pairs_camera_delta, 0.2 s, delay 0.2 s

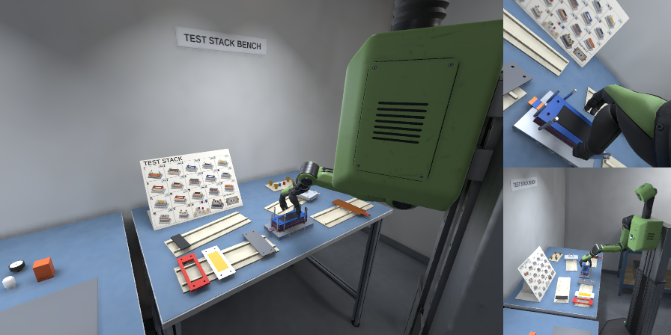R 164 180 950, 16 92 37, -52 -24 82, 69, tips 15 5 125, 23 89 126, 6 88 126, -10 40 66. Base. Camera 559, 1 -95 -32

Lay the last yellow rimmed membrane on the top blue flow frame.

position x=+34 y=-23 z=-29 rotation rx=+1.3 ry=-4.6 rz=+9.4 grip=-1 thumb thumb_x=+0 thumb_y=+0 thumb_z=+0 index index_x=+0 index_y=+0 index_z=+0 middle middle_x=+0 middle_y=+0 middle_z=+0 ring ring_x=+0 ring_y=+0 ring_z=+0 | base forward=+0 left=+0 turn_left=+0.0
